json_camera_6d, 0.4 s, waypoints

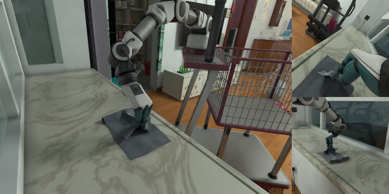R -15 88 537, -4 91 41, 59 35 -72, 0, tips 16 31 123, 21 45 124, 5 44 124, -13 46 122. Camera 1020, 4 -91 -41
{"arm": {"position": [-0.015, 0.088, 0.537], "rotation": [0.805, -0.216, 0.553, 0.592, 0.354, -0.724], "gripper": 0.000, "thumb": [0.016, 0.031, 0.123], "index": [0.021, 0.045, 0.124], "middle": [0.005, 0.044, 0.124], "ring": [-0.013, 0.046, 0.122]}}

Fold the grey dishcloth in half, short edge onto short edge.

{"arm": {"position": [-0.014, 0.091, 0.537], "rotation": [0.806, -0.212, 0.553, 0.591, 0.352, -0.726], "gripper": 0.000, "thumb": [0.021, 0.072, 0.102], "index": [0.018, 0.022, 0.110], "middle": [0.005, 0.034, 0.117], "ring": [-0.013, 0.046, 0.122]}}
